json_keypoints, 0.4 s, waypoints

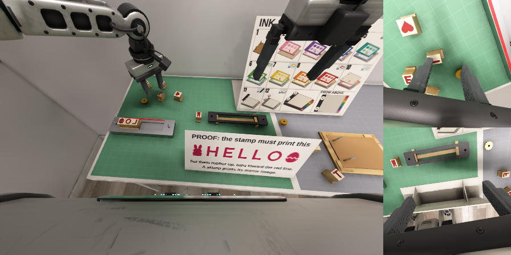R 349 -202 245, 0 0 -100, 0 -100 0, 110. L 484 142 77, -1 0 -100, -68 74 1, 46. Base. Head 0 59. Camera 108 0 419, 52 0 -86, 0 -100 0
{"right": {"points": [349.2, -202.0, 364.6, 349.3, -137.0, 244.6, 349.3, -267.0, 244.5]}, "left": {"points": [484.5, 141.8, 196.6, 461.4, 166.4, 76.8, 506.2, 117.6, 76.4]}, "base": [0.0, 0.0, 0.000], "head": [0.001, 1.029]}

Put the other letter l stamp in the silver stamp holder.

{"left": {"points": [498.7, 135.2, 189.3, 470.4, 152.5, 69.3, 527.2, 118.3, 69.3]}, "base": [-0.2, 0.0, 0.000]}
